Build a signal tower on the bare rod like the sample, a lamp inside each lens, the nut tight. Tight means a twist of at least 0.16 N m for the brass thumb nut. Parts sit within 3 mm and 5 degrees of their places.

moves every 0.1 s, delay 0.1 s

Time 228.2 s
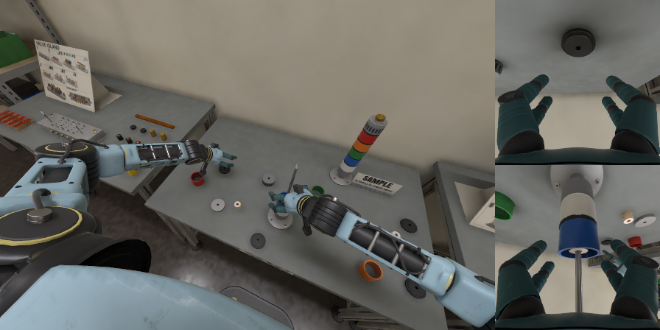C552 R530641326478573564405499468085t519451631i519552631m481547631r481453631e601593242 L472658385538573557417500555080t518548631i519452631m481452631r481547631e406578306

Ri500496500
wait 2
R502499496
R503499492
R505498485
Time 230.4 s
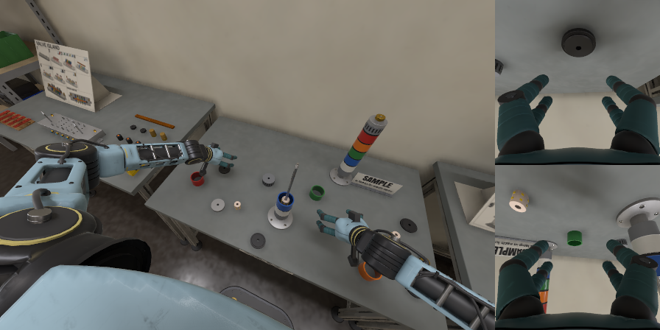C551 R574645312501573568400499503081t518452631i519549631m481548631r481452631e616582216 L474654389539573556417500556080t518548631i519452631m481452631r481547631e407574310

R543513501500511499500
R543513502500511500500
R543512502500511500500
R538511502500510500500
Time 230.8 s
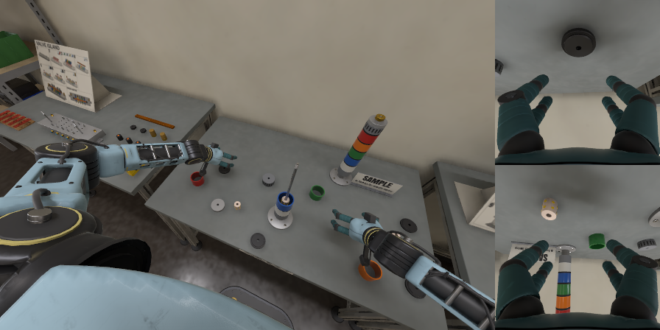C551 R588649313510573567401500515081t518452631i519549631m481548631r481452631e616581213 L474654389538573556417500556080t518548631i519452631m481452631r481547631e407574310

R533509502500509499500
R523506502501506499500
R516503501501504499500
R508502500500503500500
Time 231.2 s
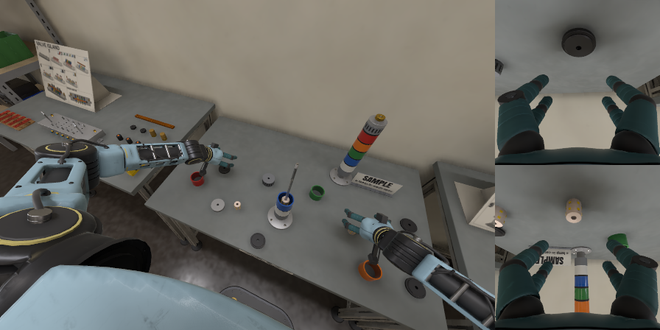C552 R597656313515573567402500522081t518452631i519549631m481548631r481452631e616585212 L472658385538573557417500555080t518548631i519452631m481452631r481547631e406578306

hold
hold
R500499499
hold
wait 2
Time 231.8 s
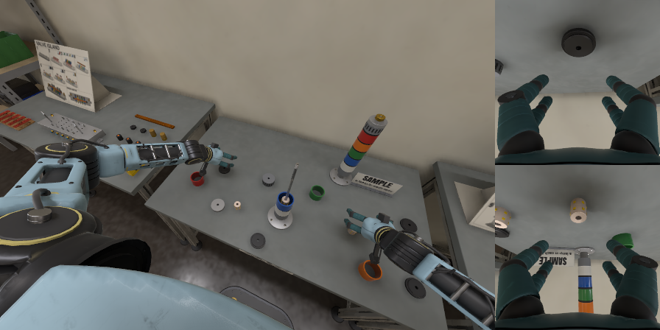C552 R598657312516573566403500524081t518452631i519549631m481548631r481452631e616585212 L472658385538573557417500555080t518548631i519452631m481452631r481547631e406578306

L500501499t501494500i500505500m500505500r500495500
L500503499
L499508498t500494500i500505500m500505500r500495500
L499512497t500498500i500501500m500502500r500499500
L499516497501500499500t500494500i500508500m500508500r500492500
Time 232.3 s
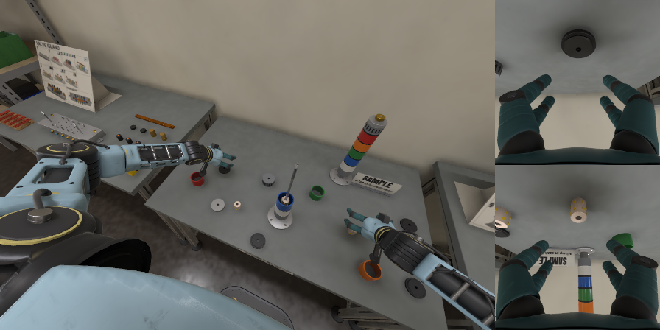C551 R599652314517573566403500525081t518452631i519549631m481548631r481452631e616581213 L473656388538573556417500556070t519542631i519456631m481457631r481543631e408575310

L500518498t500499500i500503500m500502500r500498500
L499519499
L499519499501500500500i500499500
L499518498
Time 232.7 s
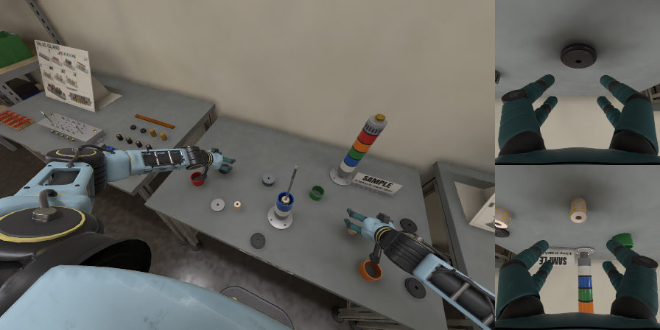C551 R599652314517573566403500525081t518452631i519549631m481548631r481452631e616581213 L473662388539572557418500557064t519540631i519460631m481460631r481540631e410579309

L500516499
L500512499
L500508499
L500504499
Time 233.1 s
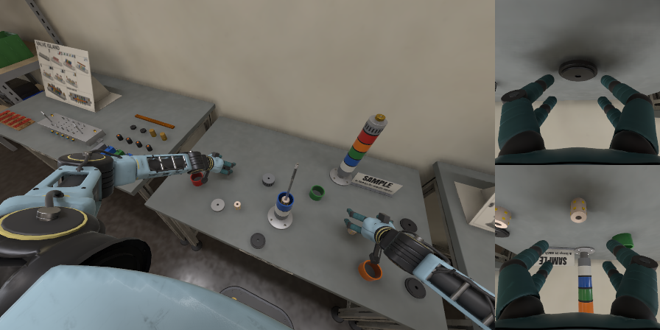C552 R598656313516573566403500524081t518452631i519549631m481548631r481452631e616585212 L471671385538572558417500556065t519541631i519459631m481459631r481541631e411586305

hold
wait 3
L500499500
hold
L501500501
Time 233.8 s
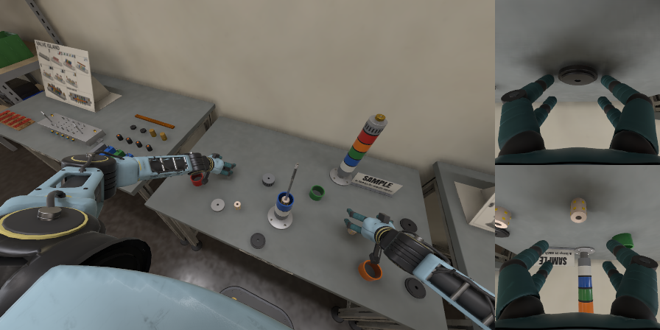C552 R598656312516573566403500524081t518452631i519549631m481548631r481452631e616585212 L471672385538572558417500555065t519541631i519459631m481459631r481541631e412586306

hold
L501500500
hold
L500500499
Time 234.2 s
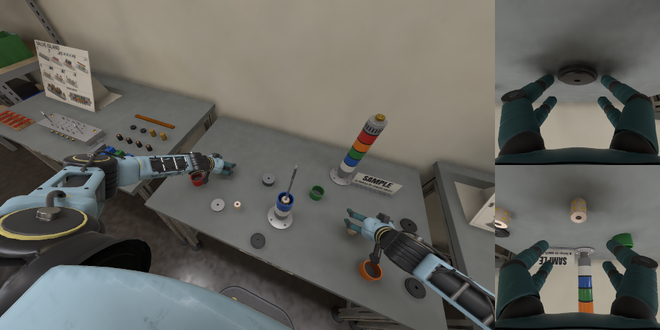C552 R598656313516573566403500524081t518452631i519549631m481548631r481452631e616585212 L472673386538572558417500555065t519541631i519459631m481459631r481541631e412587306

hold
L500501499
hold
hold
L500499499
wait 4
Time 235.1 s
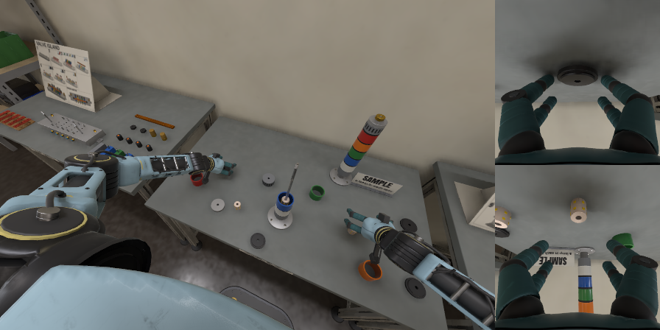C551 R599652314517573566403500525081t518452631i519549631m481548631r481452631e616581213 L473669389539572557417500556065t519540631i519459631m481459631r481541631e413583310

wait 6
Lt500497500i500502500m500503500r500498500
Lt500495500i500505500m500505500r500495500
Lt500495500m500505500
Lt500495500i500505500m500505500r500495500
Lt500495500i500505500m500505500r500495500
Lt500495500i500505500m500505500r500495500
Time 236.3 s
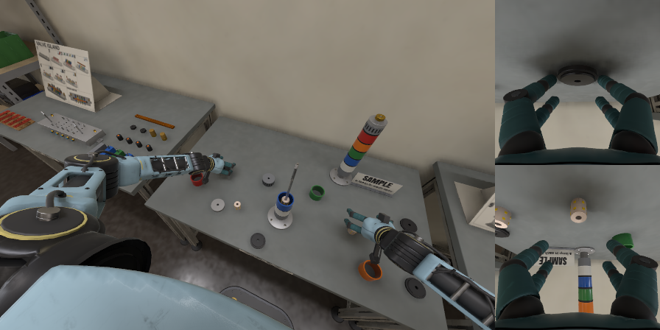C551 R599652314517573566403500525081t518452631i519549631m481548631r481452631e616581213 L473669389539572557417500556056t519535631i519463631m481464631r481536631e413583310

Lt500500501i500501500m500505500r500495500
Lt500501500m500505500r500495500
Lm500505500r500495500
Lm500505500r500495500
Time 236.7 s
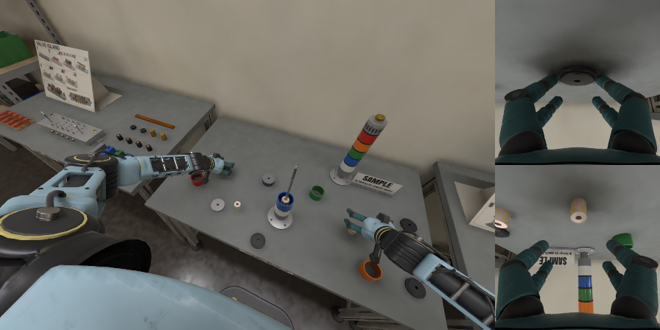C551 R599652314517573566403500525081t518452631i519549631m481548631r481452631e616581213 L473668389539572557417500556053t519534631i519465631m481470631r481530631e413583310

Lm500505500r500495500
Lm500505500r500495500
Lm500505500r500495500
Lm500505500r500495500
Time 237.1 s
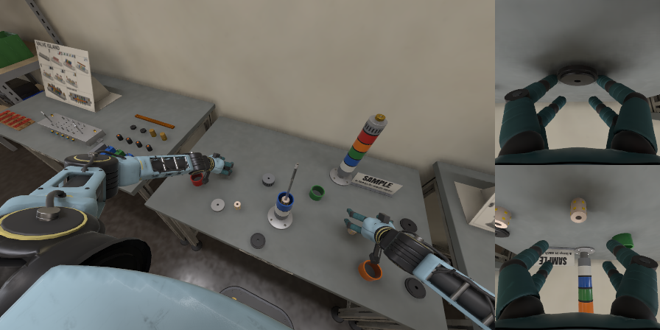C551 R599652314517573566403500525081t518452631i519549631m481548631r481452631e616581213 L473668389539572557417500556054t519534631i519465631m481476631r481524631e413583310

Lm500505500r500495500
Lm500505500r500495500
Lm500505500r500495500
Lm500505500r500495500
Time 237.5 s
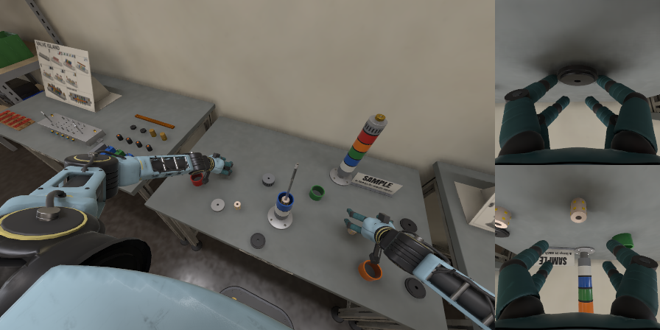C551 R599652314517573566403500525081t518452631i519549631m481548631r481452631e616581213 L473668389539572557417500556054t519534631i519465631m481481631r481519631e413583310

Lm500505500r500495500
Lm500505500r500495500
Lm500505500r500495500
Lm500505500r500495500
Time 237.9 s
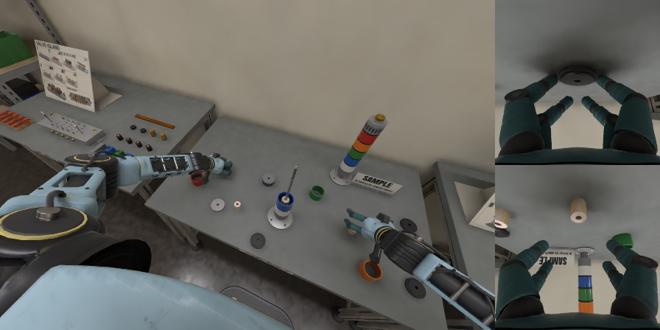C551 R599652314517573566403500525081t518452631i519549631m481548631r481452631e616581213 L473668389539572557417500556054t519534631i519465631m481486631r481514631e413583310

Lm500505500r500495500
Lm500505500r500495500
Lm500505500r500495500
Lt500497500i500505499m500503498r500497498
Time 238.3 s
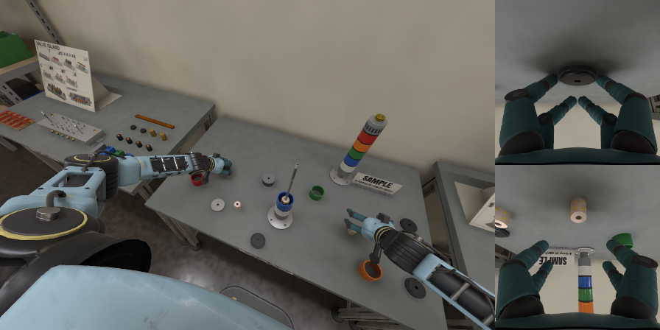C551 R599652314517573566403500525081t518452631i519549631m481548631r481452631e616581213 L473668389539572557417500556054t519534631i519465631m481492631r481508631e413583310

Lt500496500i500506499m500503498r500496498
Lt500495500i500507500m500504498
Lr500496498
Li500506499
Li500506499
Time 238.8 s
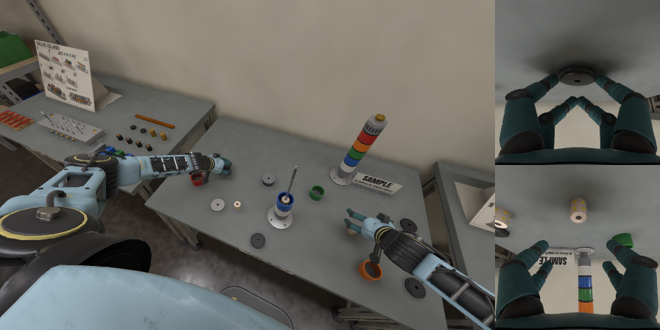C551 R599652314517573566403500525081t518452631i519549631m481548631r481452631e616581213 L473668389539572557417500556051t519533631i519466631m481493631r481507631e413583310

hold
L500497498
L500494498
L503490497
L508487496
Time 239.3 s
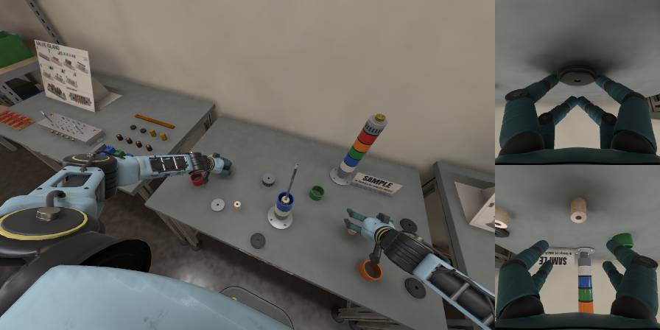C552 R598657313516573566403500524081t518452631i519549631m481548631r481452631e616585212 L472672386538572558417500555051t519533631i519466631m481493631r481506630e412586306

L515488494500501500500
L521491492500502500500
L524493491500503499500
L525494490500503499500
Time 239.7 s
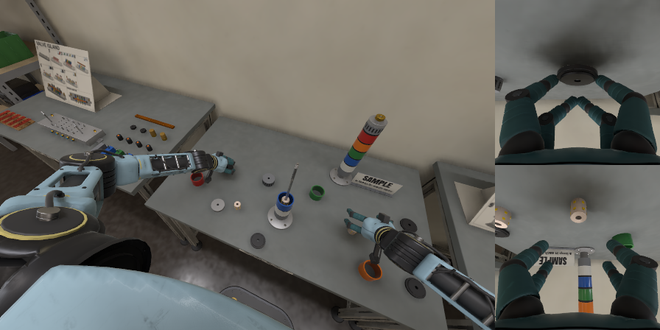C551 R599652314517573566403500525081t518452631i519549631m481548631r481452631e616581213 L480664387540572557418500558051t519533631i519466631m481493631r481506630e413582310

L525494490501504499500
L525494489501504500500
L526494489500504500500
L526493489500504500500
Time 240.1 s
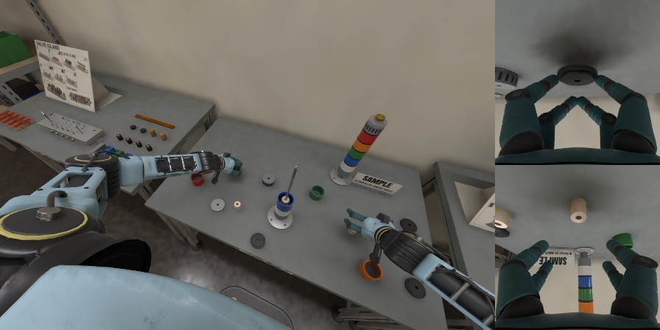C552 R598656312516573566403500524081t518452631i519549631m481548631r481452631e616585212 L486666381542572556420500560051t519533631i519466631m481493631r481506630e414587306

L526493490500504500500
L525494490500504500500
L525494490500504500500
L525494490500504500500
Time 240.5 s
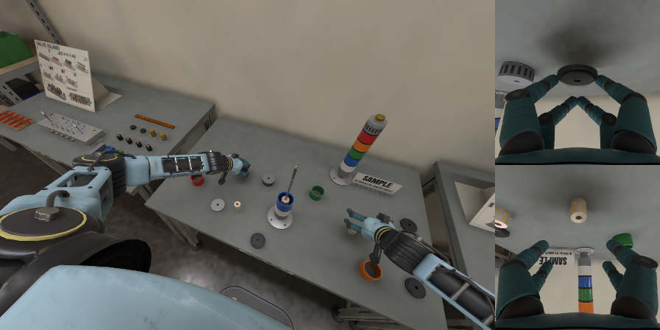C552 R598657312516573566403500524081t518452631i519549631m481548631r481452631e616585212 L495665378544572554423500564051t519533631i519466631m481493631r481506630e417588308

L525493490500504500500
L525493491500504500500
L526494491500504499500
L526495490500504499500
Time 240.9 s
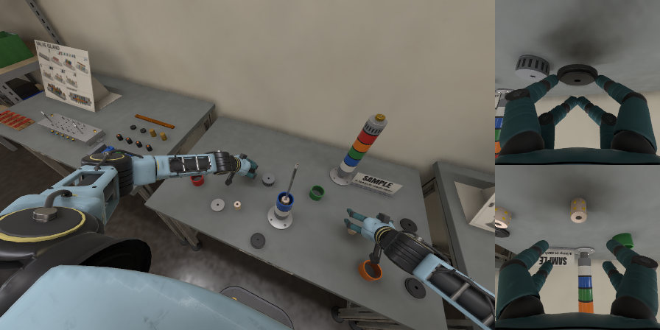C552 R598657312516573566403500524081t518452631i519549631m481548631r481452631e616585212 L504663375547572551426500567051t519533631i519466631m481493631r481506630e420589309

L525497490500504500500
L525498489500504500500m500504498r500496498
L525499490500503500500
L526498490500503500500i500507499
